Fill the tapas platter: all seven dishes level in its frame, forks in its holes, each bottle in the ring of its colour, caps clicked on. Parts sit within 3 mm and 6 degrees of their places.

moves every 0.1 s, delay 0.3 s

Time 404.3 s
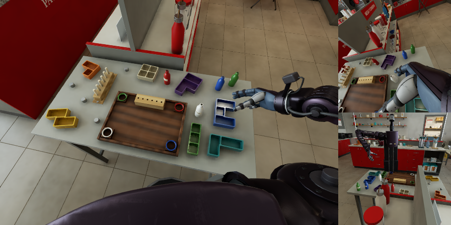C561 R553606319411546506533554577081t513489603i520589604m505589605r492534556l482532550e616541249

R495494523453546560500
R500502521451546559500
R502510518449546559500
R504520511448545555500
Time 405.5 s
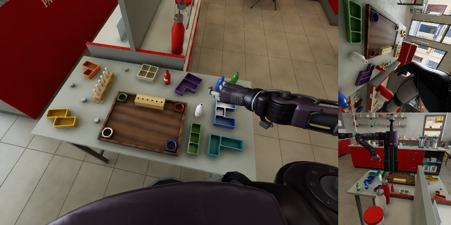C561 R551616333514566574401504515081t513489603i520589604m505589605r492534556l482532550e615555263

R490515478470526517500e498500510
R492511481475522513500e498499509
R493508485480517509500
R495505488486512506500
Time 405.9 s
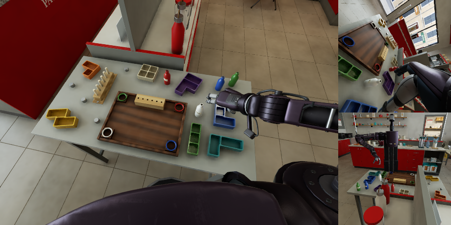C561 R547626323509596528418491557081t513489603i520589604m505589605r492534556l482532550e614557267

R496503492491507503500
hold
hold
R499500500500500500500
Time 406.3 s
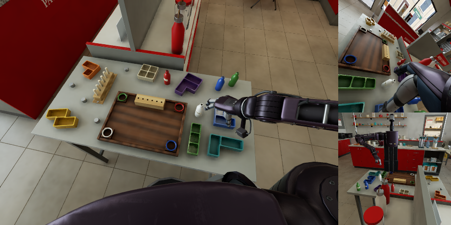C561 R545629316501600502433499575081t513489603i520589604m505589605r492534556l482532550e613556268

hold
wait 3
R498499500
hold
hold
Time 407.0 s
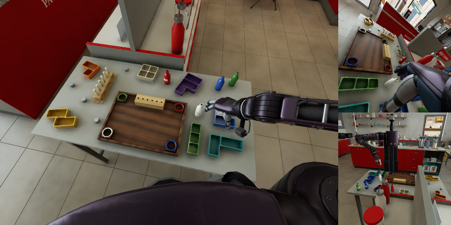C561 R545629316500600500435500576081t513489603i520589604m505589605r492534556l482532550e613556269

hold
R501497499500503500500
R504495497500508500500
R510496493500517500500
R517503490500526500500
R521518488500532499500
R523534487500535499500
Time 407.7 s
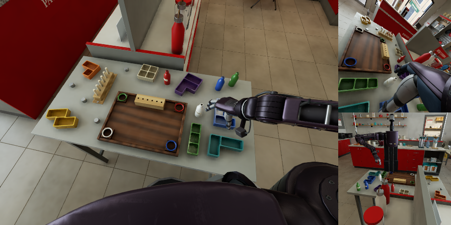C561 R546628315500600500440500580081t513489603i520589604m505589605r492534556l482532550e613556268

R523547487500536500500
R523553488500535500500
R521556489500532500500e487528525
R517554490500528500500
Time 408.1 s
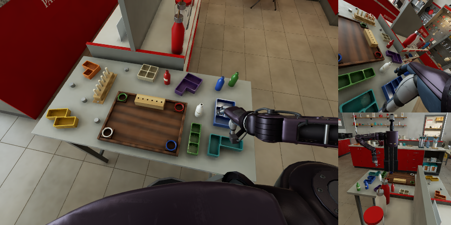C561 R556639310500600500484500599081t513489603i520589604m505589605r492534556l482532550e613559267

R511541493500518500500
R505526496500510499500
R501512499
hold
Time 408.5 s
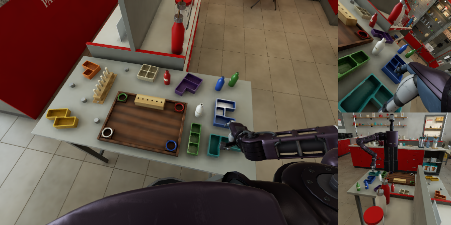C561 R562657306499600500518500598081t513489603i520589604m505589605r492534556l482532550e609567274

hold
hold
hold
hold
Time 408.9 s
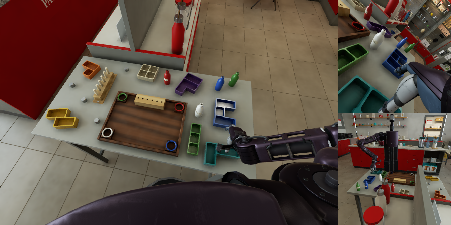C561 R563662306500600500523500597081t513489603i520589604m505589605r492534556l482532550e607572276

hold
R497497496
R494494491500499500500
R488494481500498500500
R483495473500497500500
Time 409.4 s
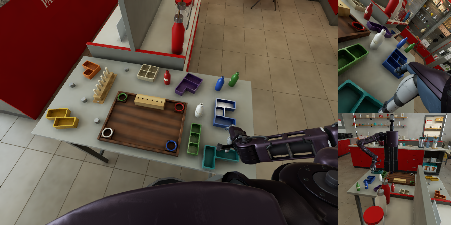C561 R563662306500600500523500597081t513489603i520589604m505589605r492534556l482532550e607572276

R482499472
R485503477500498500500
R491506487
R496506494
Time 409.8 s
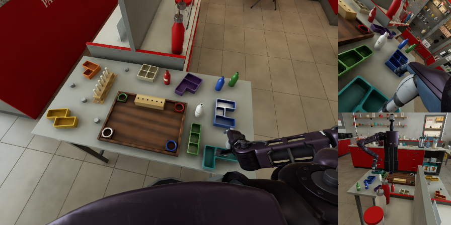C561 R559660298500600500520500598081t513489603i520589604m505589605r492534556l482532550e607574275

hold
hold
hold
R499503500t500505501i500494501m500494500
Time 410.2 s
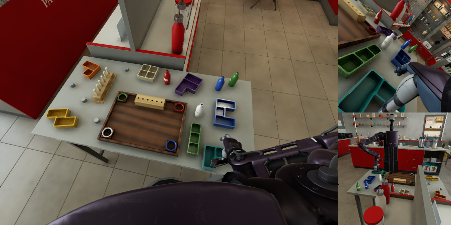C561 R556662294500600500519500598081t513489603i520589604m505589605r492534556l482532550e605577276

R499508500t500512501i500492501m500488500
R499515500t500508501
R499519500t500505500i500495500m500495500
R499518500t500504500m500498500
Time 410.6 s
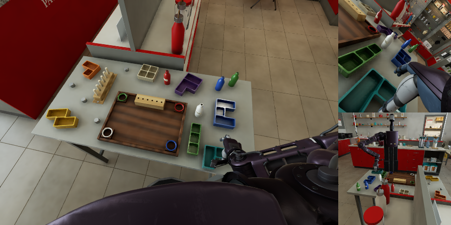C561 R556662294500600500519500598081t513492604i520585605m505586605r492534556l482532550e605578276

R499513500t500516501i500492501m500493500r500500498l500500498
R499507500t500506500i500498500m500497500r500500499l500500499
Rt500497500m500501500r500500501l500501500
Ri500503499r500500501l500500501
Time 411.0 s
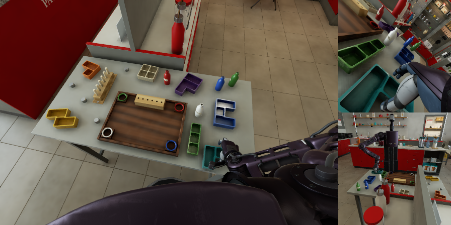C561 R556670294500600500519500598061t513504605i520577606m505577605r492534555l482532550e603582277

hold
Ri500501500
Rt502512500i498487500m498487500
Rt503526500i499488502m497489502
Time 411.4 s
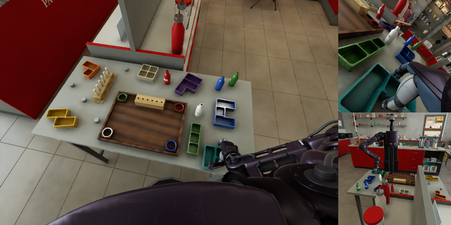C561 R556670294500600500519500598063t513502605i520578605m505577605r492534556l482533550e602583277

Rt503531498i500483499m498485498
Rt503529497i500483498m500484496
Rt503533493i500483498m500484496
Rt501533493
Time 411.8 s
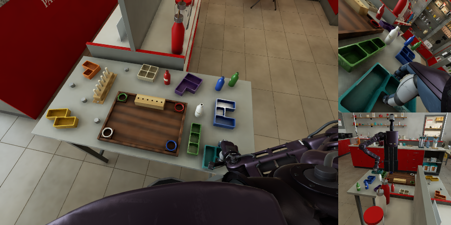C561 R556670294500600500519500598044t514513606i519569606m503569607r492534556l482533550e602583277

Rt500533493
Rt499533493
hold
R500500500501500500500
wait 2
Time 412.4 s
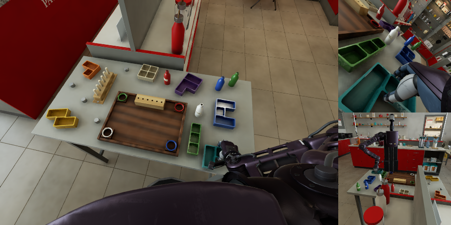C561 R556670294500600499519501598042t514514607i520568606m502569606r492534556l482533550e603582277

hold
R499501500e503503490
Re506505482
Re507506478
Re506506479
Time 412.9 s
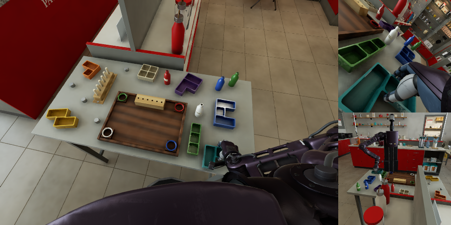C561 R556670293500600500519500598042t514514607i520569606m502569606r492534556l482533550e603582277

Re505505479
Re504505479
Re503506479
Re503506479
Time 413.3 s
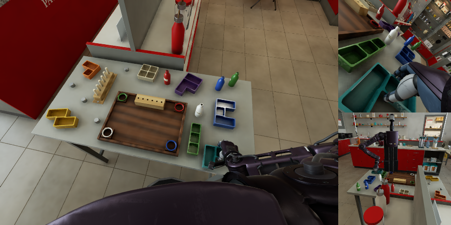C561 R556670294500600500519500598042t513514607i520569606m502569606r492534556l482533550e605584270

Re502506480
R499495500
R498487500501499500500
R493472502501492500500
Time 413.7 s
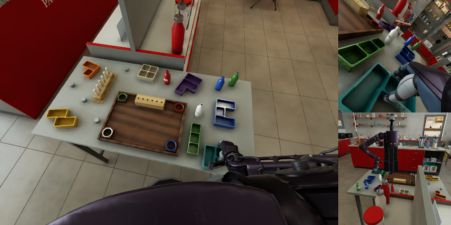C561 R556670294500600500519500598042t513514607i520569606m502569606r492534556l482533550e606587261

R486458503500484500500
R477457504500475500500
R471468505500468500500
R468483506500464500500
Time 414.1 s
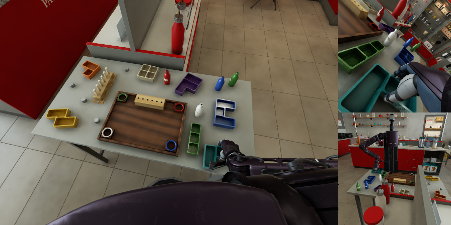C561 R555663294500600500513500599042t512514607i520568607m502569606r492534556l482533550e609582260

R467493506500462500500
R467498506500462500500
R467500506500462501500
R466500506500462501500
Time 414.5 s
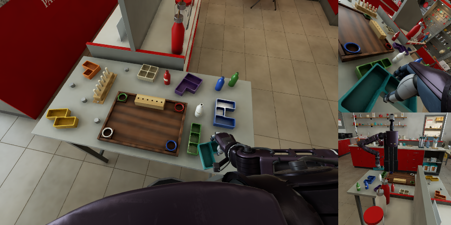C561 R546653295500600500477500597042t512514607i520568607m502569606r492534556l482533550e610577262

R467500506500462501500
R466499506500462500500
R467499507499462500500
R466499506499462500500
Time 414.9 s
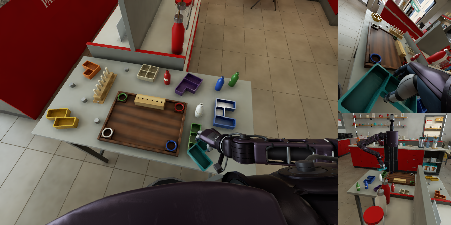C561 R532653298500600500429500570042t512514607i520568607m502569606r492534556l482533550e607579270

R467499506500462500500
R467499506500462500500
R467499506500463500500e462487553
R467499506499463500500e456485552
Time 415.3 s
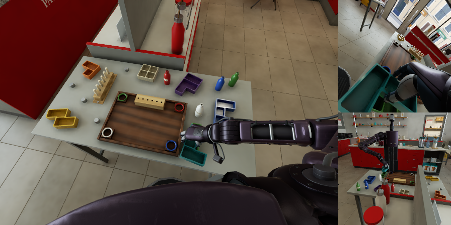C561 R520653300500600500403500526042t512514607i520568607m502569606r492534556l482533550e599580285

R467500506500462499500e453489546
R467500506500462499500
R467499505500462500500
R466498504500461500500
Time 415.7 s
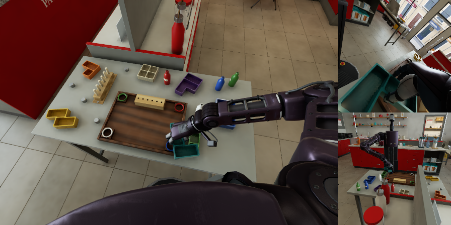C561 R509653302500600500401500483042t512514607i520568607m502569606r492534556l482533550e588576300

R466498503500461500500
R467499504500462500500
R467499504500462500500
R470504504500466500500e444507507
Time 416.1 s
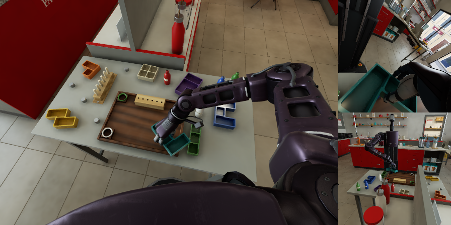C561 R495653304501600500426501432042t512514607i520568607m502569606r492534556l482533550e564578313

R474509503500471500500e447506503
R482514502500480500500
R490514500501489500500
R496510500501496500500
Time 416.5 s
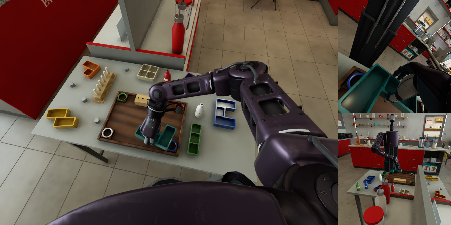C561 R484654306500600500466500406042t512514607i520568607m502569606r492534556l482533550e543581316

hold
R500500499
hold
hold
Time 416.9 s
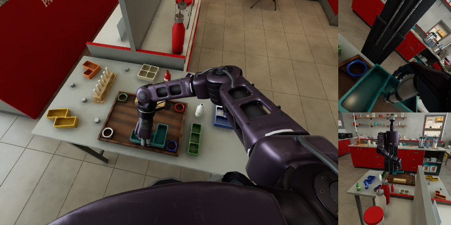C561 R480659307500600500480500402042t512514607i520568607m502569606r492534556l482533550e537584315

hold
R499500500501501497500
R499502500501501496500
R499504500500502495500
R499505499500502496500
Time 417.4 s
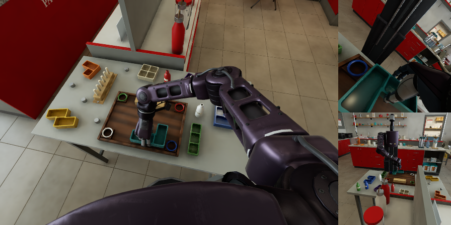C561 R480659307500600500480500402042t512514607i520568607m502569606r492534556l482533550e537583315

R500508499
R500510498
R500512498
R500512497
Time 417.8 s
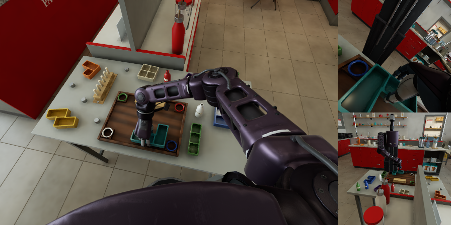C561 R480660307506600500478502403042t512514607i520568607m502569606r492534556l482533550e534584314

R500509497
R500505498
hold
hold
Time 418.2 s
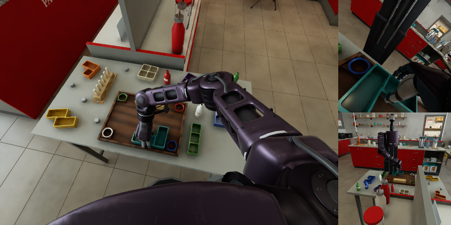C561 R481665307506600500478502403042t512514607i520568607m502569606r492534556l482533550e533587313

R500501499t501525496i499488499m501488498
Rt500509500i500496500m500496500
Rt500499500i500501500m500501500
Rt500497500i500503500m500503500
Rt500497500i500505501m499505500
Rt500487499i500512500m501517499
Rt501484497i500511499m502514499
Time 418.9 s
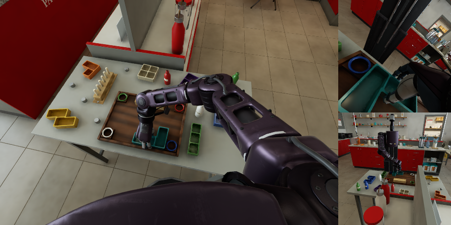C561 R481666306506600500478502403045t512512607i520570607m502570607r492534556l482533550e533588313

Rt501487498m503508499
Rt501494499i500502499
Ri500503499
Rt500499500i500504499
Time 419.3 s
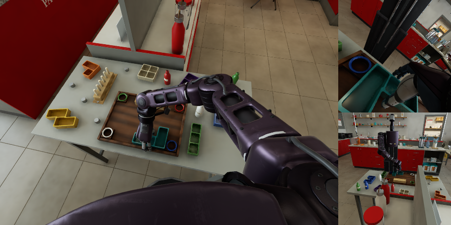C561 R481666306506600500478502403071t512499606i520581607m503585606r492534556l482533550e533588312

Ri500505498
Ri500504498
Rm501500500
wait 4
R500492498
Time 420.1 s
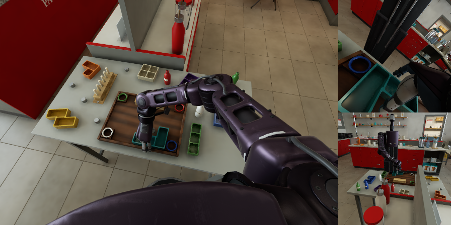C561 R481666306506600500478502403076t513495605i520581607m505584606r492534556l482533550e533588312

R501482499
R509469502e517479512
R520463506e528473513
R540471512e542476509
R556484517499500501500e551484502
R567495521499499502500e552483499
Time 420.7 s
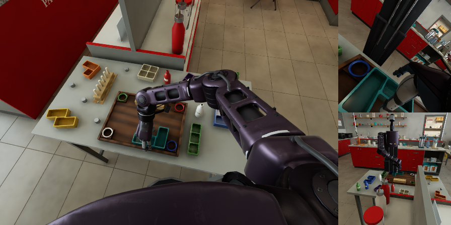C561 R483658307506600501478502403076t513495605i519581607m505584606r492534556l482533550e540581316

R569499521e548483496
R569500522500500501500e546485492
R570500521500500501500e544486489
R570499522500500501500e536485490
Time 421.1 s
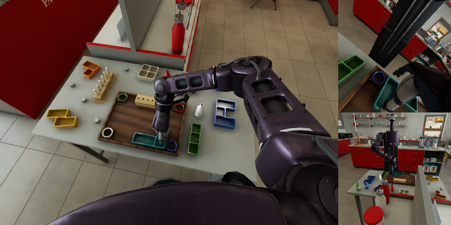C561 R504652314504600500478501402076t513494605i520581607m506584606r492534556l482533550e558574316

R570500521e531487489
R570501522500500501500e525489490
R568504521e520495490
R561513520500500501500e509508493
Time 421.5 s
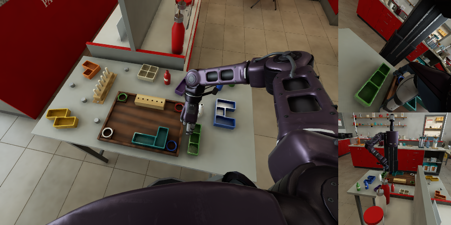C561 R531652323502600500478501402076t513494605i520581607m506584606r492534556l482533550e574569312

R552523516e500520494
R533525509500499500500e492522498
R515520504e490517500
R504512501
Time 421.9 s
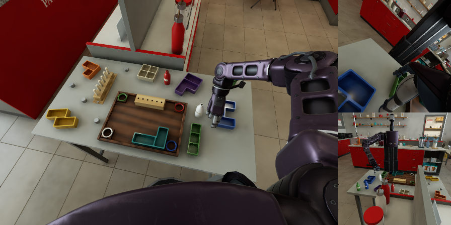C561 R554654330500600500478500403076t513494605i520581607m506584606r492534556l482533550e579568309

hold
hold
hold
R499503499t500504500i500501499m500496500
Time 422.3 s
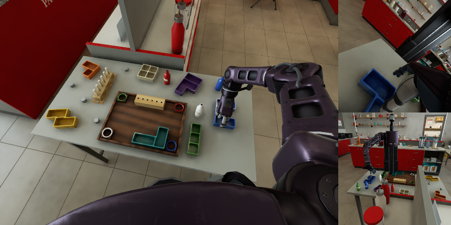C561 R563663333500600499478499402076t513494605i520581607m506584606r492534556l482533550e576575309

R498507499i500501499
R498515500i500502499m500496500
R498519500501500500500t500502499
R498518499i501503498
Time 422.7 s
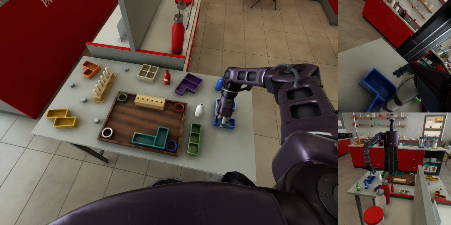C561 R563663333500600500479500402072t513497605i519580607m505583606r492534556l482533550e575575309

R498512499i501503498
R499506499t500504501i500505499m500497500
Rt500512501i500501499m500493499r500500498l500501498
R499500499t500499500i500503498m500500499r500501500l501500500
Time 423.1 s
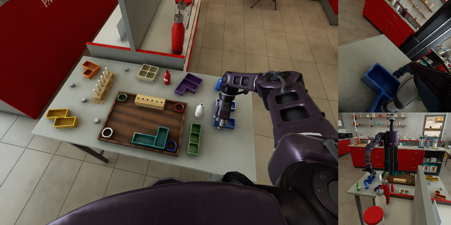C561 R563670333500600500478500402067t513500604i520579607m505580606r492534556l482533550e571581309

Ri500501499m500502500r500500501l500500501
Ri500499499r500500501l500500501
Rt502512500i498491501m498487501
Rt503527500i498483501m497489502
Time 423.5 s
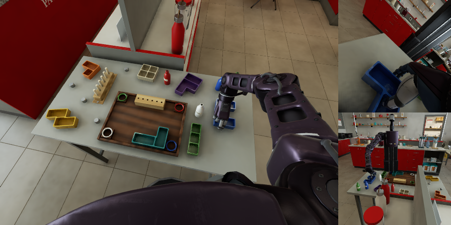C561 R563671333500600500479500402062t513505605i520581606m505577605r492534555l482533549e570583308

Rt503530499i500483500m498484498
Rt503529497i501483499m499484496
Rt502532494i501483498
Rt501533494i501483498
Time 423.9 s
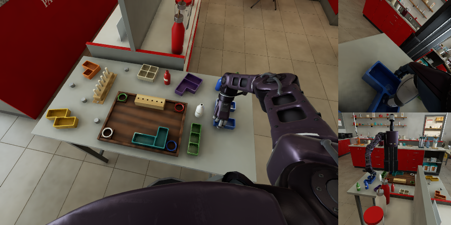C561 R563671333500600500479500402047t514512606i518571607m503571607r492534556l482533550e570583308

Rt500533494i501483498
Rt499533493i501483498m500484496
Rt498534493
Rt497534493
hold
